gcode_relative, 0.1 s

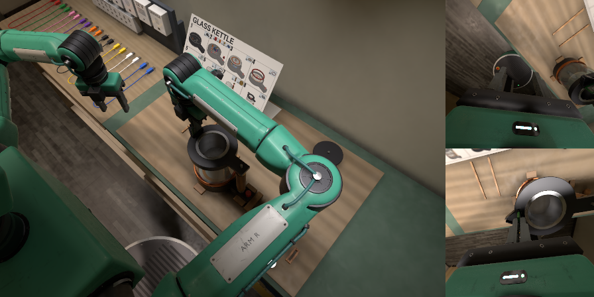R 505 55 240, 0 0 -100, -4 -100 0, 4. L 386 271 272, 0 -1 -100, 59 -81 1, 59. Base. Camera 217 -350 916, 35 37 -86, 65 -75 -6

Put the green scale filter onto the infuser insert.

T1 G91 G1 X-0.5 Y-0.4 Z-1.3 A0.0 B0.0 C0.0 S0.4
